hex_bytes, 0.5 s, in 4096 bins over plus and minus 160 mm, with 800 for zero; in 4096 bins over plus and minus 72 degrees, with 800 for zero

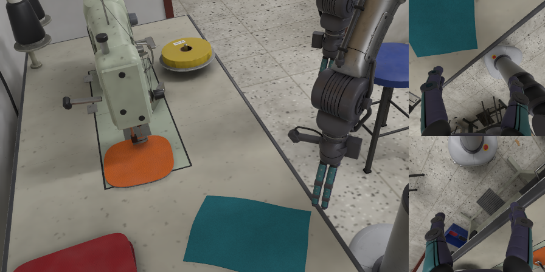R 219 486 748, 0 100 0, -48 0 -88, 83, tips 0 -50 96, 8 49 97, -8 49 97. L 155 504 468, 0 100 0, 48 0 88, 83, tips 0 50 96, 8 -49 97, -8 -49 97. Camera 594, -6 64 77, 100 10 0

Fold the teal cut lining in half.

7FD80483B8008008000008008008008008008008008008008047FC83C800800800000800800800800800800800800800
